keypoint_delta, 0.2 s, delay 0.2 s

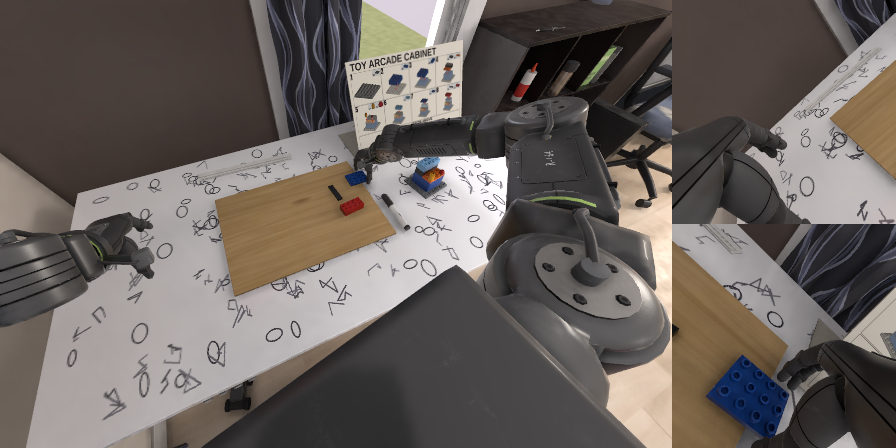R 88 556 590, 0 100 -1, -39 1 92, 57, tips 13 4 105, 20 74 106, 5 74 105, -8 34 56, -18 33 50. L -335 381 216, -7 99 16, 39 17 -90, 81, tips 12 8 104, 20 -86 105, 5 -87 105, -9 -34 55, -18 -33 50. Base. Head -33 55. Camera 1285, 0 82 58, 100 0 0

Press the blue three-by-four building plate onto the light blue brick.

R499504498494500515506500487t501513500i500494500m500492500r500500499l500500499 Lt500500500i500501500m500500500r500500500l500500500 B500500500
